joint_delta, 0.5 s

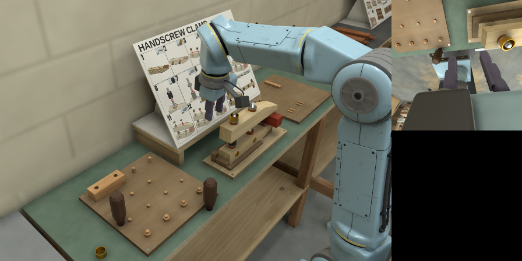R joints 20 4 15 96 -27 90 -37, 465 -47 207, 8 0 -100, 7 -100 0, 36. Torso joints 300. Base. Camera 16 533 665, 53 -63 -57, -76 -65 0

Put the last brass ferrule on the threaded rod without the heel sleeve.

R384542573479423603586500
